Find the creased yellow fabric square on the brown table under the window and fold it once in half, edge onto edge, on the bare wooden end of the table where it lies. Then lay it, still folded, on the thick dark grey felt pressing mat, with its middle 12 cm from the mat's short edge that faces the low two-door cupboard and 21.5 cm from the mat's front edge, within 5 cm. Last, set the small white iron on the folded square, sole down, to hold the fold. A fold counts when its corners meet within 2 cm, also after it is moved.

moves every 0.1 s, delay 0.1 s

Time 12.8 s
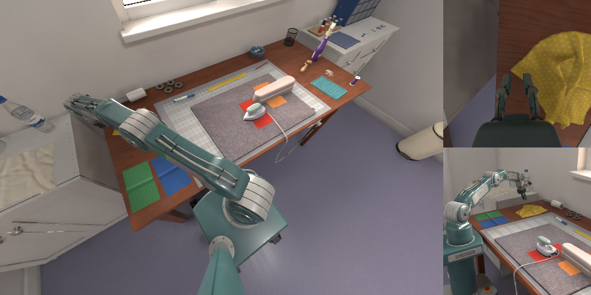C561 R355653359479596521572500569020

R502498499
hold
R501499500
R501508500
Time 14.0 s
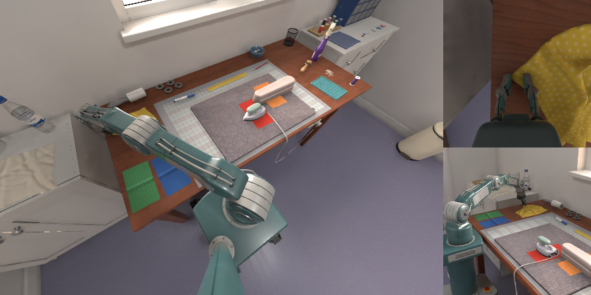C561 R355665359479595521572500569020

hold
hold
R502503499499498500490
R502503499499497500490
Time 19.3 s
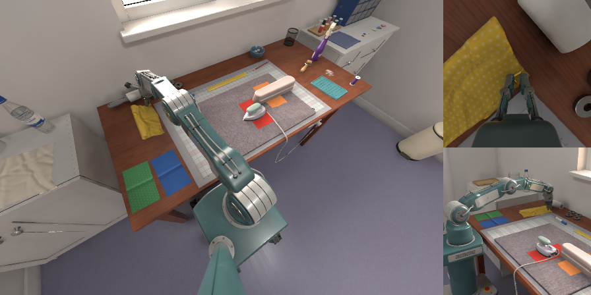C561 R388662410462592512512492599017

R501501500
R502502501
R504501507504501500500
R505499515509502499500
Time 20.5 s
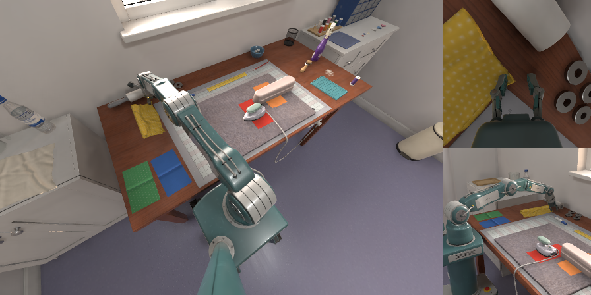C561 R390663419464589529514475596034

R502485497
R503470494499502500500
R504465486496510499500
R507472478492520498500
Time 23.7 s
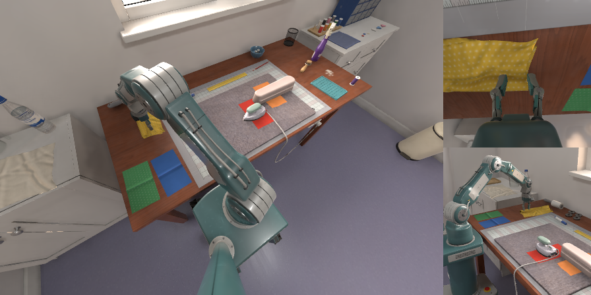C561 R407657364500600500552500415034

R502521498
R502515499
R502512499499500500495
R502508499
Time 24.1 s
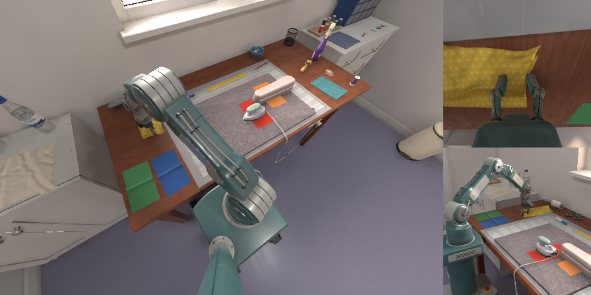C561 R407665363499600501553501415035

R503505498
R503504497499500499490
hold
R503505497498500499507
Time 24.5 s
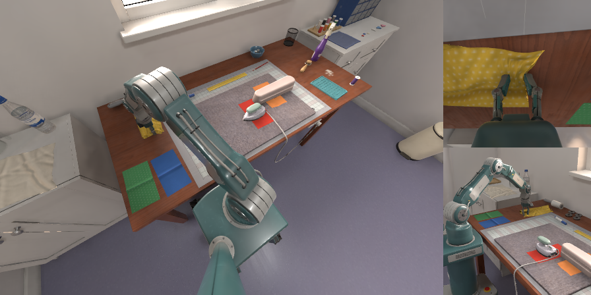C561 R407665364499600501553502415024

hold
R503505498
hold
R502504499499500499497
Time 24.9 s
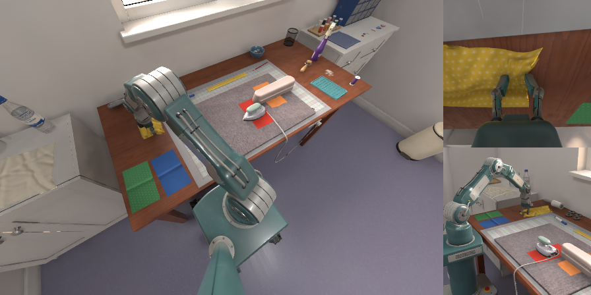C561 R407665363499600500553501415032

hold
hold
hold
R503504498499498500490
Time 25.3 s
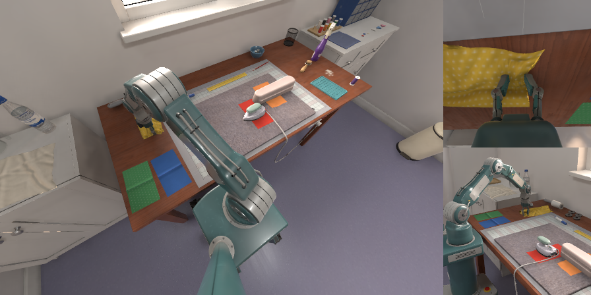C561 R407665363499600500553500415030

R503504498499497500490
R503504499499496499490
R503505499499496499490
R502505498499496499490
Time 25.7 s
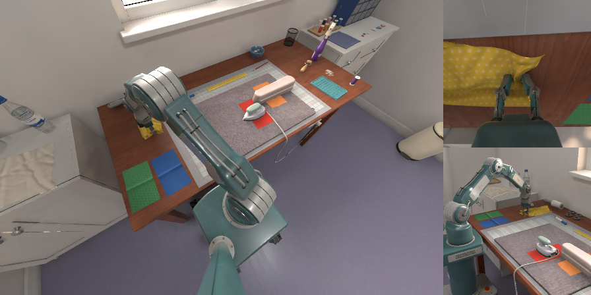C561 R407665363499600500556501417021

R502504498499497499492
R501497501499499499493
R500488504499501500495
R497475508500502500500
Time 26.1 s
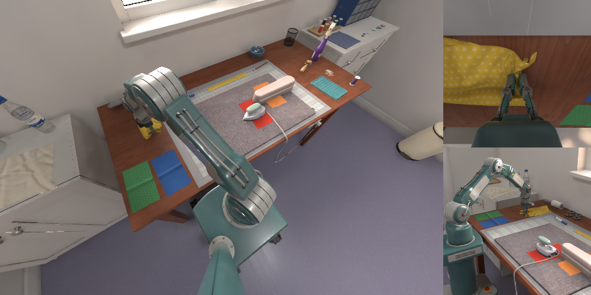C561 R407665364500600500559500419003

R496467509500503500500
R496466510500504500500
R497468510500504500500
R497471509500503500500
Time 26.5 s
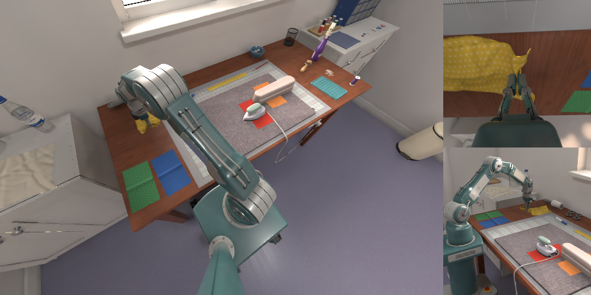C561 R405653367500600500556500417002

R498477506500502499500
R499487503
R500495501500501500500
hold
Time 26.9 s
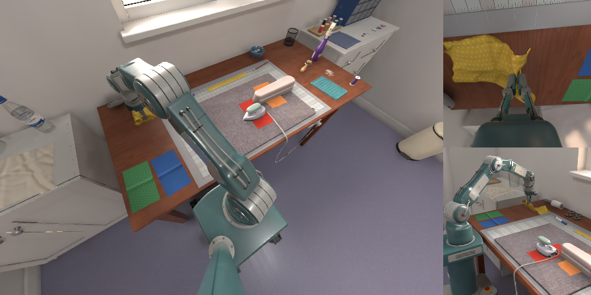C561 R404644370501600500553499415002

hold
R501483504501500501500
R500465509502500503500
R499453513503500504500
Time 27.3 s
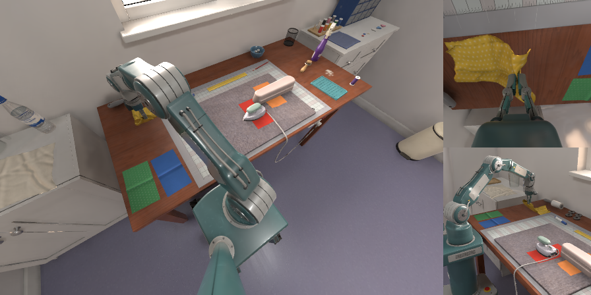C561 R404642371500600500552500415002

R499449515503500503500
R499446516503500503500
R501445517503500503500
R508448519503500504500
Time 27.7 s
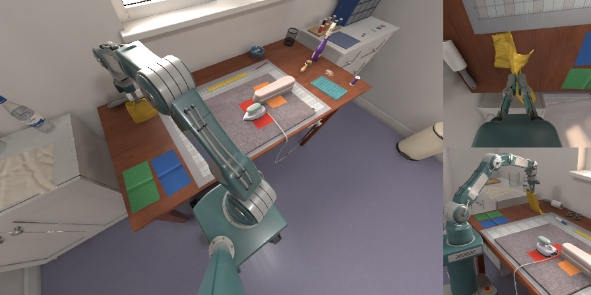C561 R402621378495600504552506415002

R518453521503500504500
R531463522
R542473522500499499500
R548486521499499498500
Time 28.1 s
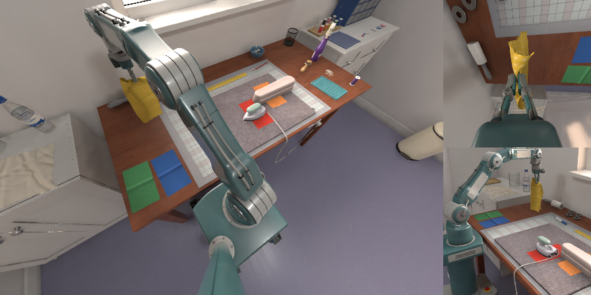C561 R409601387490599508552512415002

R551493519498499498500
R553496519498499498500
R554497519498499498500
R553497518498499498500
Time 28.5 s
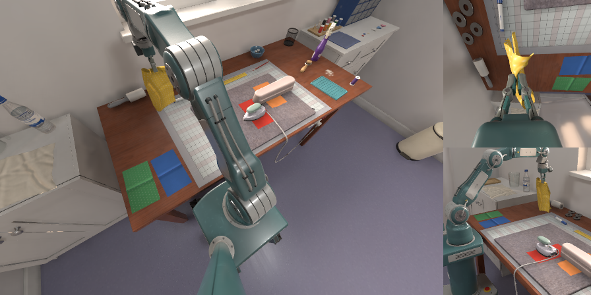C561 R431597397493600505553508416002

R552497518498500497500
R553497519498500497500
R553498518498499498500
R554500517498499498500
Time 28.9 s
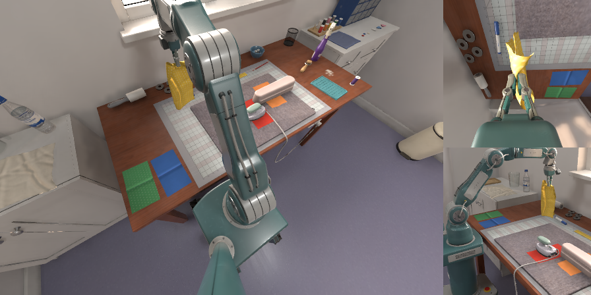C561 R453596406496600502554504416002

R552505514498499497500
R545518505
R537530494
R529535481
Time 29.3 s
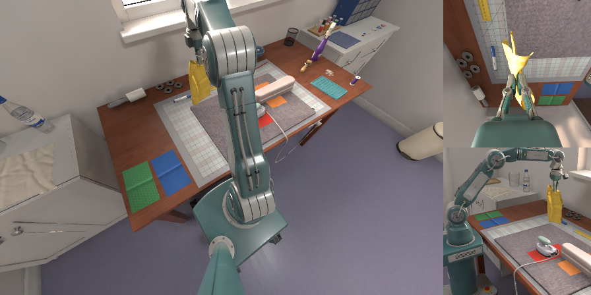C561 R473599412499600500555500417002

R524536471
R523533465
R525531463
R525530462
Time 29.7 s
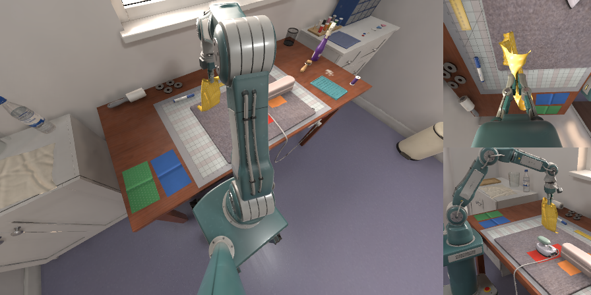C561 R487617401499600500555500417002

R526530461
R526530462
R526531463
R525532465
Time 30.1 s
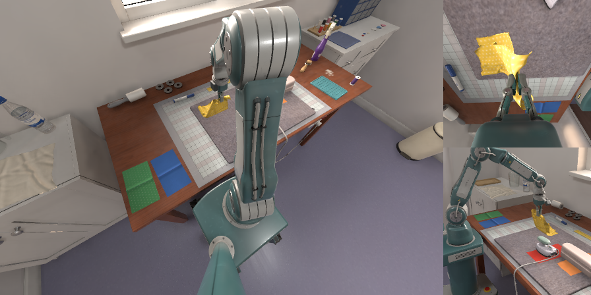C561 R499631385499600500555500417002

R525534465
R523533468
R519531472
R514525479
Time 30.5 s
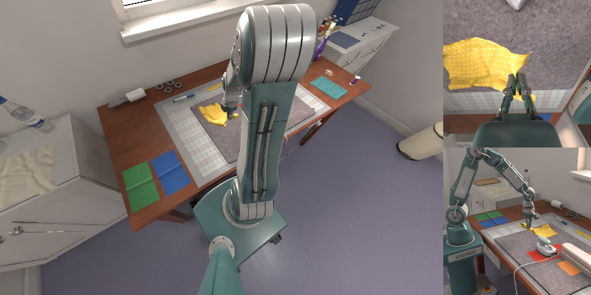C561 R510646370499600500555500417002

R510518485
R508514488
R506513490
R505511492
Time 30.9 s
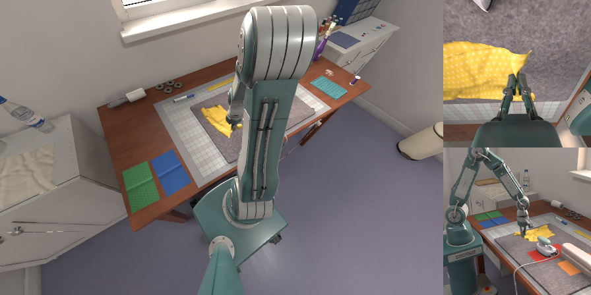C561 R515656363500600500555500417002

R504508493
hold
hold
hold
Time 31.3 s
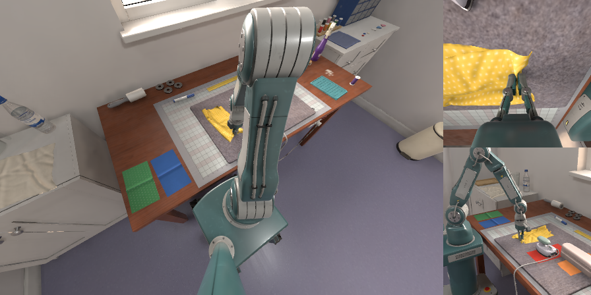C561 R516660360500600500555500417002

R501499499
R501499499500500500540
R501497500500500500540
R500496500500500500540
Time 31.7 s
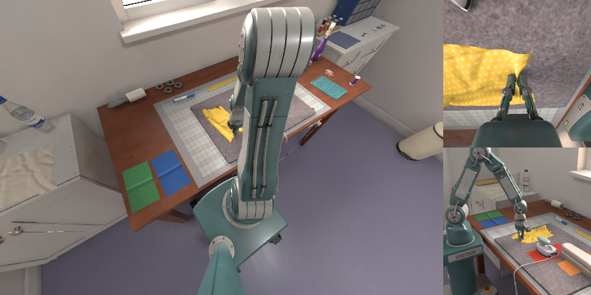C561 R516660360500600500555500417010

R500495499500500500540
R500492499500500500534
R501480500
R501467503
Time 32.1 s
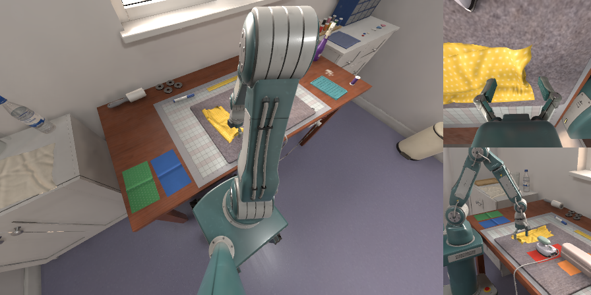C561 R516657360500600500555500417068

R501458512
R502454522
R503454530
R503457532
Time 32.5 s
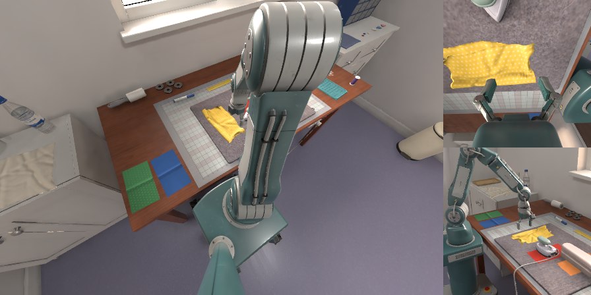C561 R517639368500600500555500417068

R503463529
R503471523
R502483514
hold
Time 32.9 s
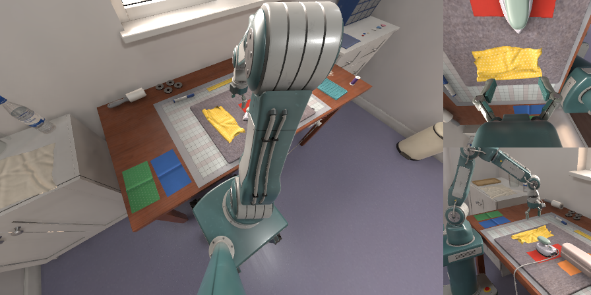C561 R518624379500600500555500417068

R500499500
R500499499
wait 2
R500499499
R499499498
hold
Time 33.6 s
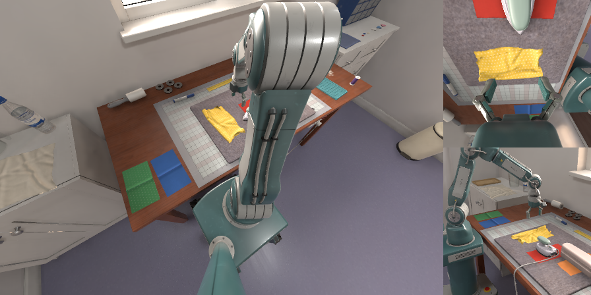C561 R517624380500600500555500417068

R500499499
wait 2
R510505492500491500460
R519512483501481500460
R526517476501474500460
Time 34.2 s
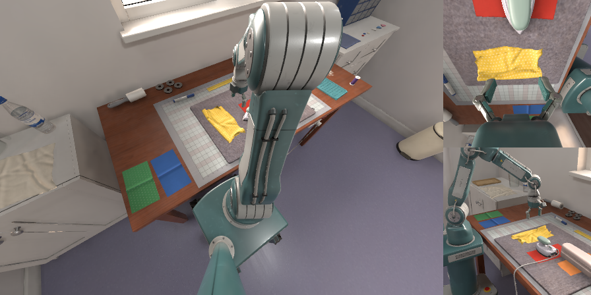C561 R519626378500600499560500420068

R530519473500469500460
R531521473500467499460
R529522474500467499473
R528524474500471500500
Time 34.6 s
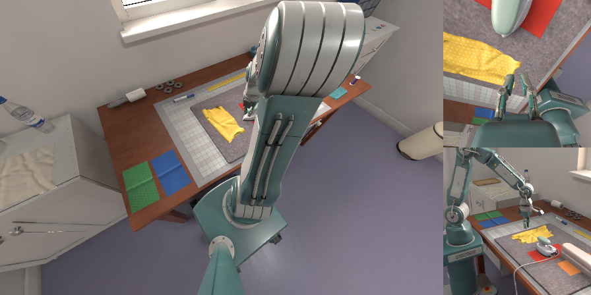C561 R531634368500600500588500453004

R528526475500474500500
R528529476500476499500
R527530478500478499500
R522526481500481500500
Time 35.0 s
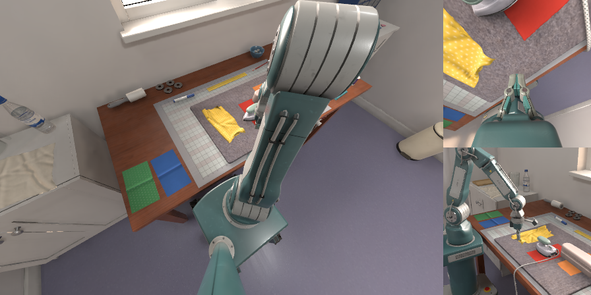C561 R542645359500600500599500488000

R517520485500485500500
R510511491500491499500
hold
hold
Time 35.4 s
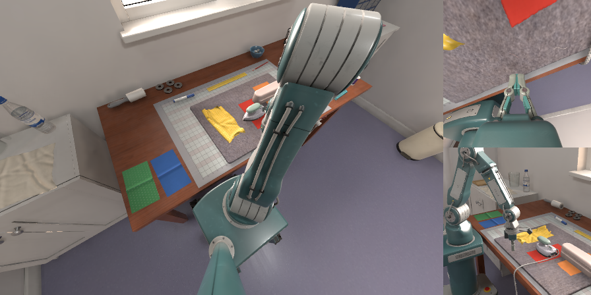C561 R551656351500600500599500515000

hold
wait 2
R500498500
hold
R500499500
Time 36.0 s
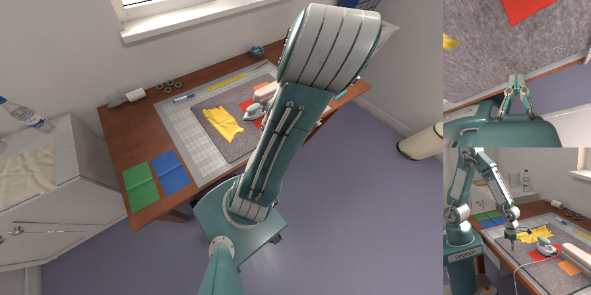C561 R551656351500600500599500515000

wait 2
R495499503500491500500
R490500507500482500500
R486501509500475500500
R485502510500471500500
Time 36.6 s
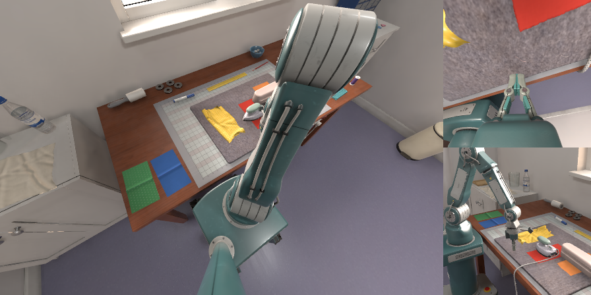C561 R549656353500600500596500528000

R484502512500469500500
R484501512500470501500
R483503511500471501500
R482505510500473500500
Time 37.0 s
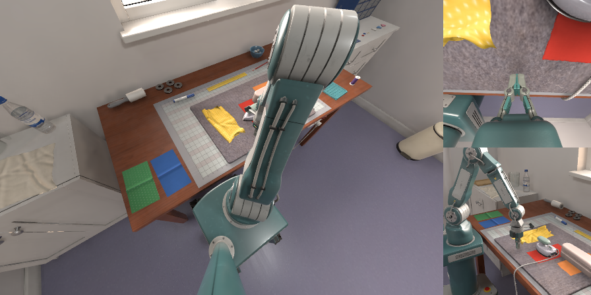C561 R542658358500600500574500567000

R483505508500479500500
R485504506500485500500
R487502504500492500500
R489499503
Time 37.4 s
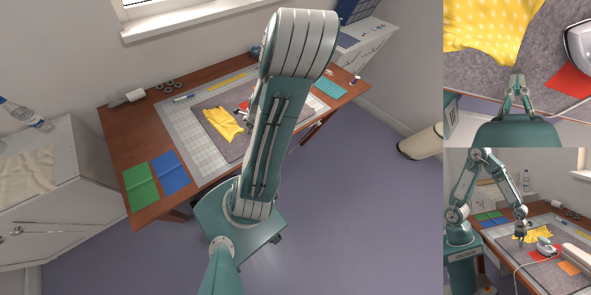C561 R535660362500600500548500588000

R490498503
R490499503
R492499502
R494498501
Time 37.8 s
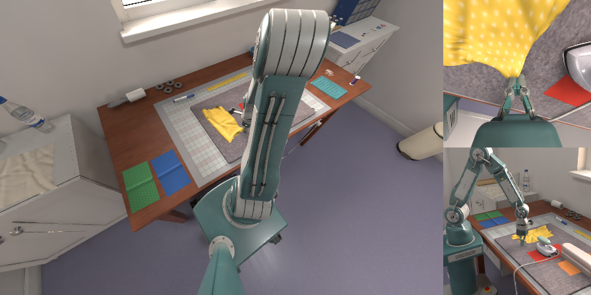C561 R530661363500600500546500589000

R497498500
R501498499
R509498497
R517496496500501500500
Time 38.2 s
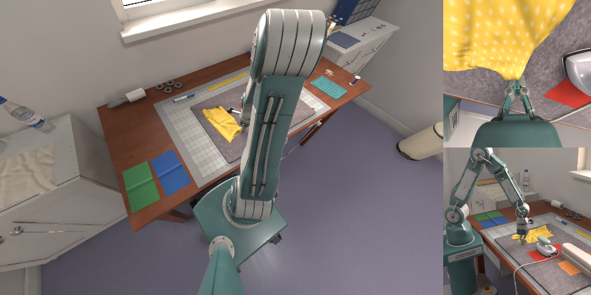C561 R528660364500600500546500589000

R521492497500510500500
R521489499500520500500
R519489499500523500500
R515490500500520500500
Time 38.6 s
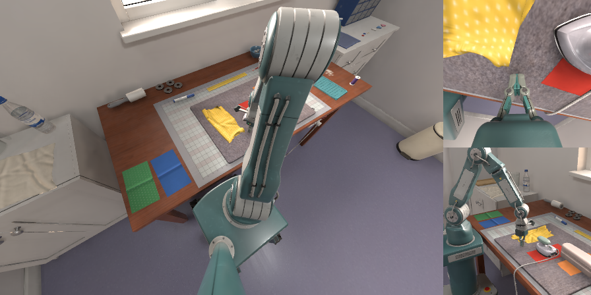C561 R537658363500600500559500581000

R508493500500512500500
R503497499
hold
hold
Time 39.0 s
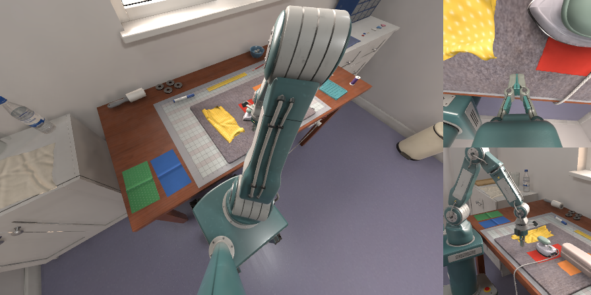C561 R541656363500600500574501568000

R498499501500511500500
R496499502501524500500
R495500503501533500500
R494500504500537500500
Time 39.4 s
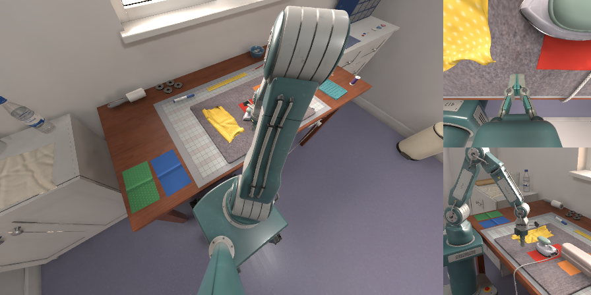C561 R540656364500600500584500554000

R494500504500539500500
R494500503500540500500
R494500503500540500500
R494500503500540500500
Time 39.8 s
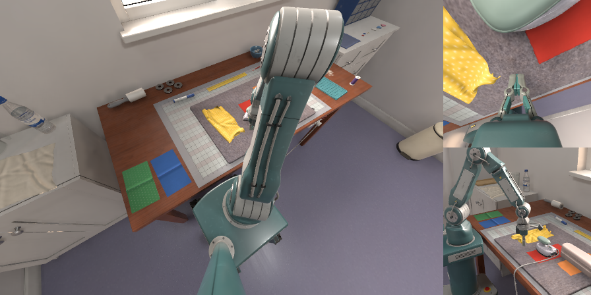C561 R537656366500600500600500498000

R495500503500539500500
R495500503500539500500
R491504504501536500500
R488507503501529500500
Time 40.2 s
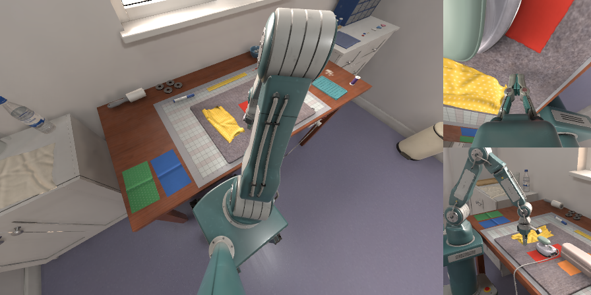C561 R535657367500600500581500442000

R488507501500520500500
R489505499500513500500
R491501496500506501500
R491499494500502501500
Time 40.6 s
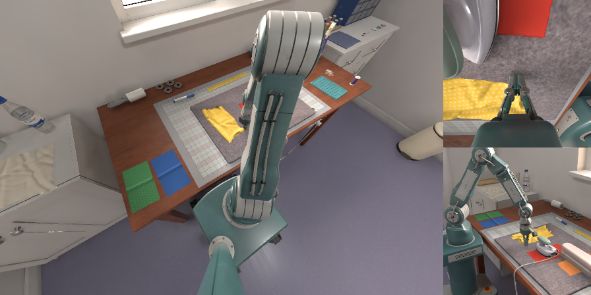C561 R529660368501600500558500418000

R492498495
R494499496
R497499497
R500498499
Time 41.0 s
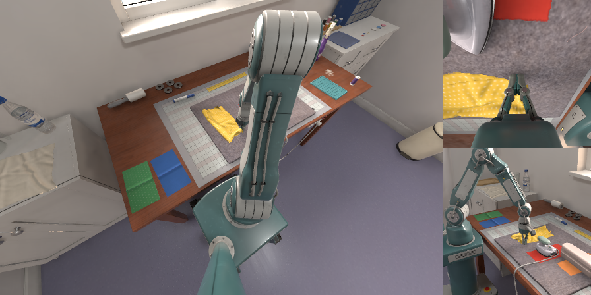C561 R526661366500600500556500417000

R506497502
R511496503500499500500
R514494499500494500500
R515492493500488500500
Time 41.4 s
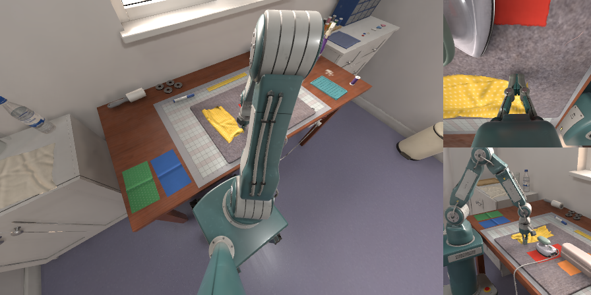C561 R528660367500600500557500418000

R514491488500483500500
R513490485500481500500
R512491486500483499500
R509493488500486499500
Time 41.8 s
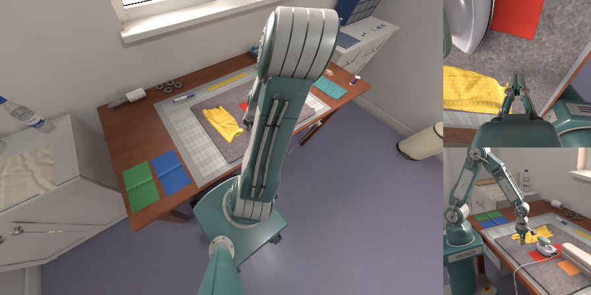C561 R534657363500600500574500433000

R505495493500492500500
hold
hold
hold
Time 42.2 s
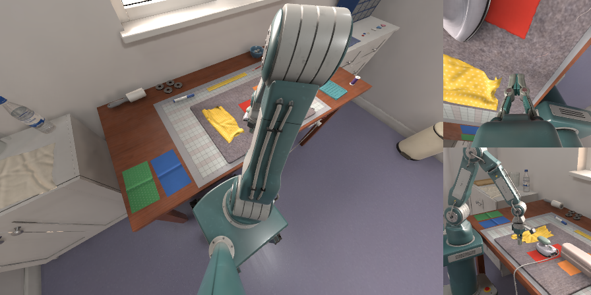C561 R537655360500600500582500443000

R493490504500489500500
R485482511500478500500
R477479518500473500500
R472481522500471500500
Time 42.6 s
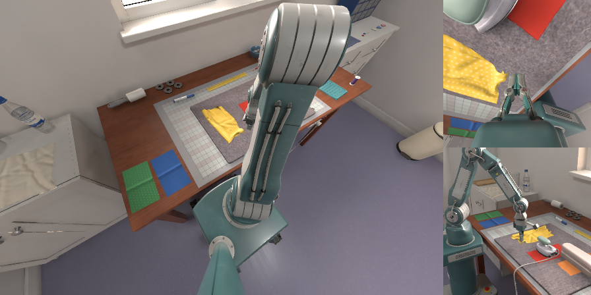C561 R532650363500600500593500462000

R473487521500467500500
R478495519500464500500
R476499522500463500500
R471500526500462501500
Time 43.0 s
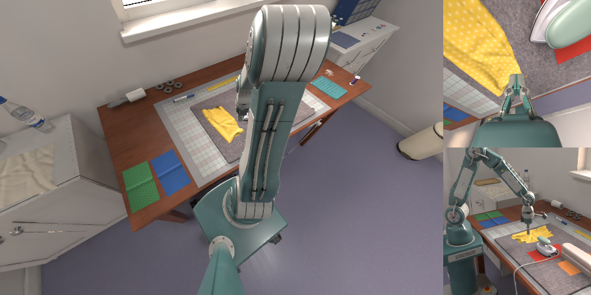C561 R521646372501600500599499513000

R469500527500462501500
R470500527500462500500
R470500528500462500500
R470500527500462500500
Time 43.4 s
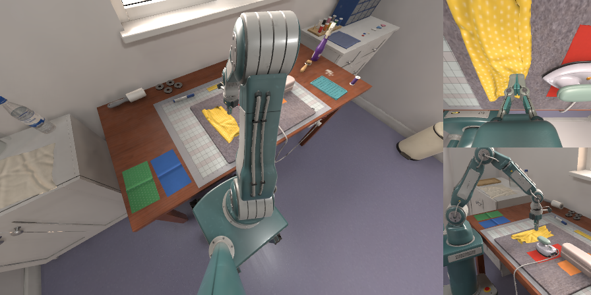C561 R507647384501600500576500565000

R475500522500463501500
R481502518501466501500
R483511519501475500500
R483520519500484500500
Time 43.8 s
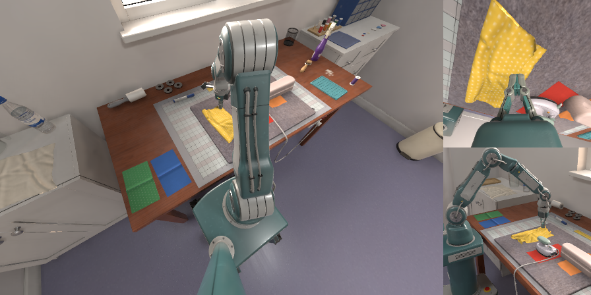C561 R497648393500600500536500593000

R488522515500491500500
R495518508501495501500
R499513503501497501500
R500508500
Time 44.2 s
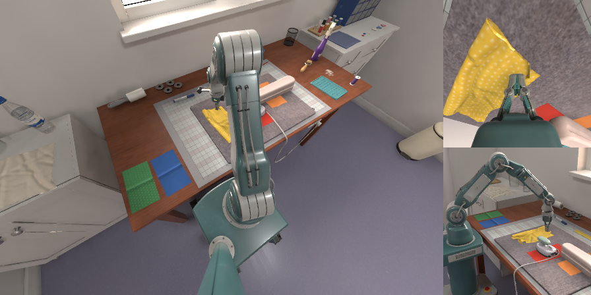C561 R492658400500600500519500598000

R500503499
hold
hold
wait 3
R501498499
